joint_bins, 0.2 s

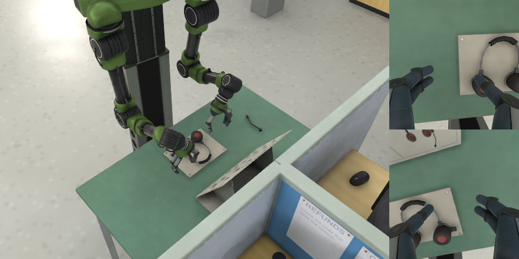R joints -8 3 114 41 -106 112, 453 -98 941, 0 -1 -100, 2 -100 1, 78, tips 0 -48 145, 12 49 147, -12 46 146. L joints 6 -21 135 45 -105 100, 337 162 943, 11 -5 -99, 4 -100 5, 76, tips 0 47 145, 12 -46 146, -12 -47 146. Torso joints 677. Base. Camera 1346 -614 2307, -57 36 -74, 53 85 0

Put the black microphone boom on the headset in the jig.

98 133 119 123 140 138 113 128 135 120 128 123 121 128 121 119 165 140 119 128 123 132 231 128 139 128 128 114 129 128 118 128 128 128 128 128
